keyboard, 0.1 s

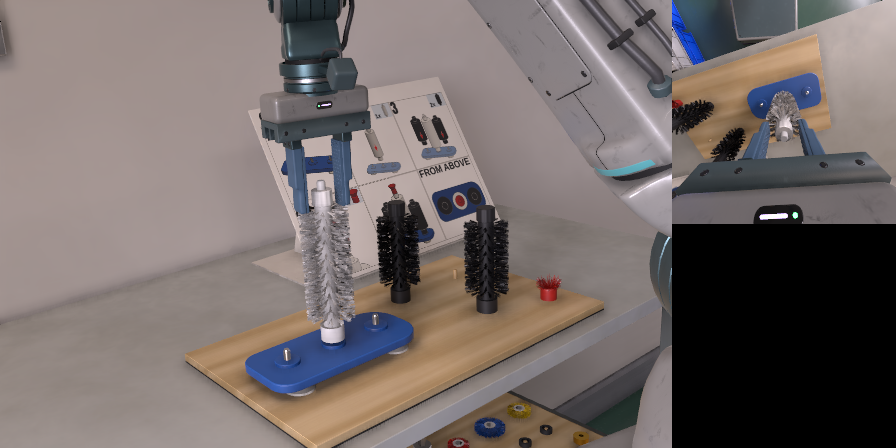R -32 221 822, 0 100 0, -89 0 -45, 40. Camera 434, -2 29 96, 100 7 0

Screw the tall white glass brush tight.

> x6
